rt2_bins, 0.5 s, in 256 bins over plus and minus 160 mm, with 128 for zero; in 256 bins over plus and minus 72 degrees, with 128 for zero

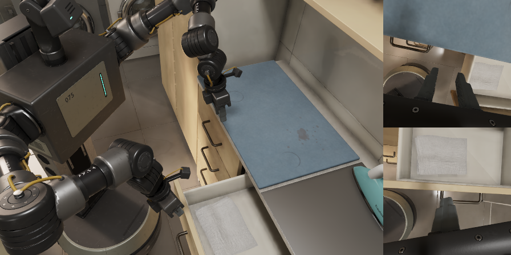R 536 -143 891, 33 18 -93, 85 -48 22, 0. L 516 203 974, 18 6 -98, 70 -71 9, 33. Camera 764 -510 1715, -31 61 -73, 89 45 0

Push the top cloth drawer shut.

0 109 114 123 131 118 133 255 128 128 128 128 128 128 180
